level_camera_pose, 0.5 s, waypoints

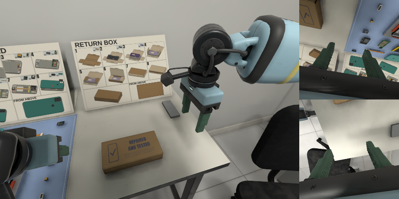R 124 298 304, 0 100 0, -29 0 96, 70. L -229 297 185, -17 82 55, -96 -1 -28, 59. Base. Camera 440, 0 61 80, 100 0 0
R531575326500600500471500596070 L443574296483582555404499472059 B500500500

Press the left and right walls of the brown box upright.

done
